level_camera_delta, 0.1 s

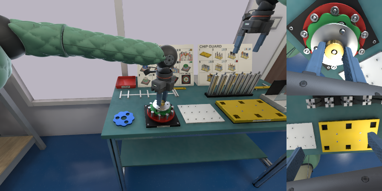R 493 126 596, 0 100 0, 97 0 23, 110. L 87 333 463, 0 100 -1, 71 0 71, 31. Base. Camera 425, 0 54 84, 100 0 0

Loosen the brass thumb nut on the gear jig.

R500500500 L500500500500446500488 B500500500
